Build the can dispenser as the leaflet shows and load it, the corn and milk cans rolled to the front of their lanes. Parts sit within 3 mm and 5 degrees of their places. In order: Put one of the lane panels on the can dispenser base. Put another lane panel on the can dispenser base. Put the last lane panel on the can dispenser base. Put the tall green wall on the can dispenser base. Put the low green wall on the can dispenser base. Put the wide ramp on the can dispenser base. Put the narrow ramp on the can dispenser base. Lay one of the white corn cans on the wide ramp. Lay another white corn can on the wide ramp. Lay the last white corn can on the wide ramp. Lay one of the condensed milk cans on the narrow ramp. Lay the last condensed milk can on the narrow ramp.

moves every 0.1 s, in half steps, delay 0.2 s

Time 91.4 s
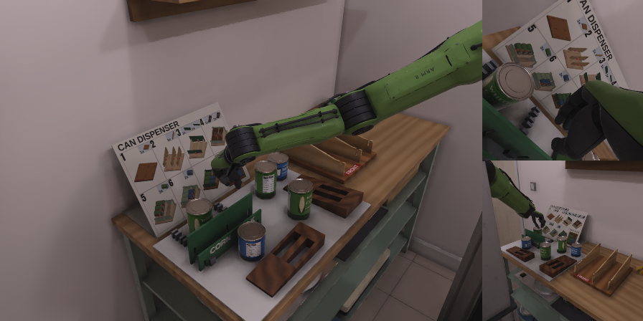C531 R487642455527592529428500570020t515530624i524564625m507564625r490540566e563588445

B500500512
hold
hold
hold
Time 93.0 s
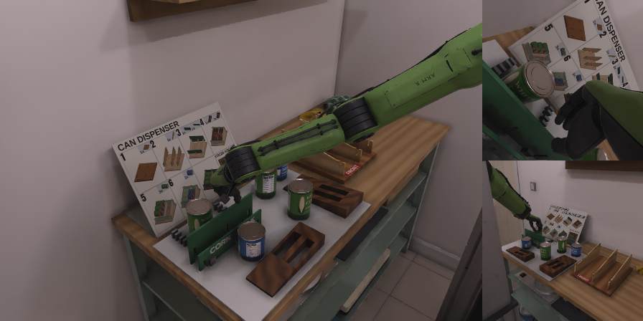C531 R487650451527591530427499568020t515530624i524564625m507564625r490540566e563590441

R500526500e500526500
R500540500e500540500
R500542500e500544500
R500536500e500538500
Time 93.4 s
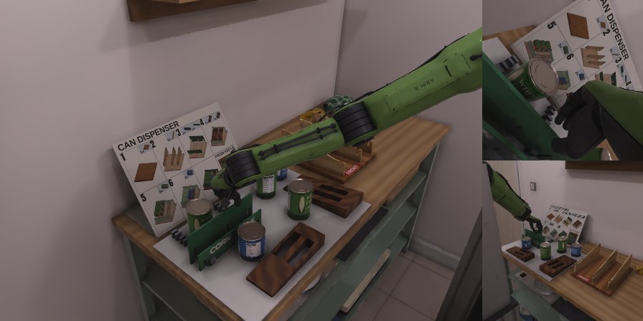C531 R487656451527591530427499568020t515530624i524564625m507564625r490540566e563595441

R500520500e500524500
hold
hold
hold
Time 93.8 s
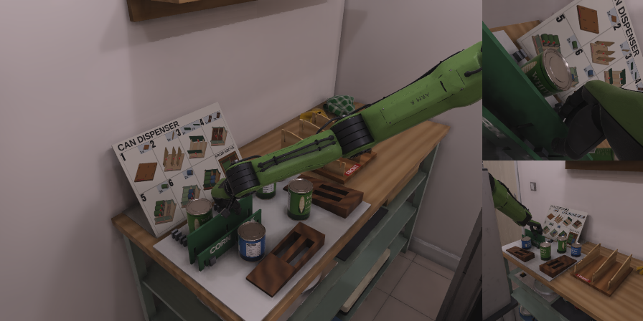C531 R487661451527591531427499568020t515530624i524564625m507564625r490540566e563600441

hold
Ri500499500
Rt500505500i500495500m500496500
Rt500504500i500495500
Rt500504500i500494500m500496500
Rt500504500i500494500m500495500
